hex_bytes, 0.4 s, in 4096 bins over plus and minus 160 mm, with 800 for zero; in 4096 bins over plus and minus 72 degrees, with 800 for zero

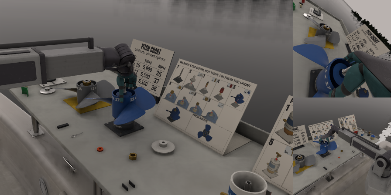R -83 490 1174, 1 100 0, 3 0 100, 93, tips 16 -6 123, 21 108 117, 4 106 123, -14 102 120, -29 102 98. Base. Camera 1470, 1 39 92, 100 -4 0

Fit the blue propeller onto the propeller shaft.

8008008008008008000008017A77E180A8417D97FD83C7DD8048387EC7FE82D7E2800800800
